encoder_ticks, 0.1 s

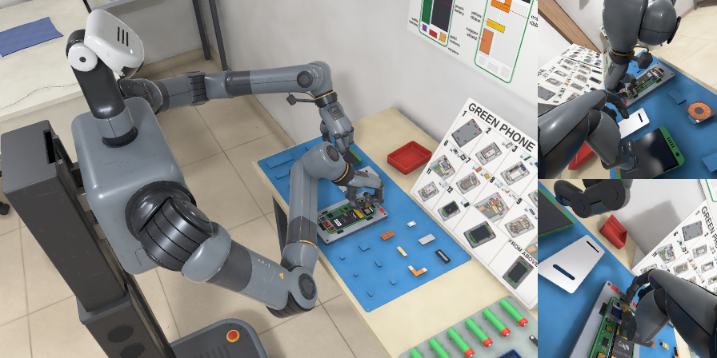R joints 32 18 -52 94 -5 -91 60, 581 -54 20, 2 -24 -97, 99 -12 5, 3, tips 17 32 108, 25 61 109, 6 43 72, -13 40 64. L joints 44 48 -39 96 89 -72 -43, 583 124 86, 0 0 -100, -11 99 0, 22, tips 17 -19 108, 26 -73 110, 6 -44 75, -13 -40 67. Torso joints 682. Base. Camera 71 -787 981, 23 69 -69, 91 -41 -11
2413,2250,1460,3119,1989,1008,2727,3,17,32,108,25,61,109,6,43,72,-13,40,64,2547,2599,1610,3136,3062,1223,1562,22,17,-19,108,26,-73,110,6,-44,75,-13,-40,67,682,0,0,2048

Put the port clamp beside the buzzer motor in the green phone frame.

2415,2250,1462,3123,1990,1002,2724,4,17,32,108,25,60,109,6,43,74,-13,40,66,2547,2599,1610,3136,3062,1224,1562,23,17,-19,108,26,-72,110,6,-43,74,-13,-40,67,682,0,0,2048
